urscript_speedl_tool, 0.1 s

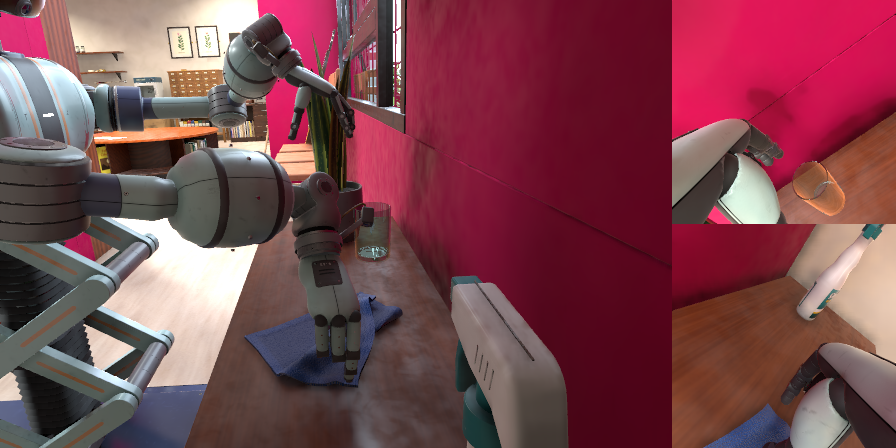R -4 341 483, 1 100 1, 20 1 -98, 27, tips 15 18 124, 16 76 126, 7 44 74, -10 40 66. L -35 88 895, 0 100 0, -100 0 -5, 96, tips 15 12 123, 21 -106 124, 4 -106 125, -13 -107 122. Camera 974, -1 31 95, 100 4 0

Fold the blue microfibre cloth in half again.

speedl(in_tool([0.003, 0.002, 0.059, 0.00, 0.00, 0.00]), a=5) # right
rq_move(184) # right
set_thumb([0.000, 0.000, 0.000]) # right
set_index([0.000, 0.000, 0.000]) # right
set_middle([0.000, 0.000, 0.000]) # right
set_ring([0.000, 0.000, 0.000]) # right
speedl(in_tool([0.000, 0.000, 0.000, 0.00, 0.00, 0.00]), a=5) # left
rq_move(0) # left
set_thumb([0.000, 0.000, 0.000]) # left
set_index([0.000, 0.000, 0.000]) # left
set_middle([0.000, 0.000, 0.000]) # left
set_ring([0.000, 0.000, 0.000]) # left
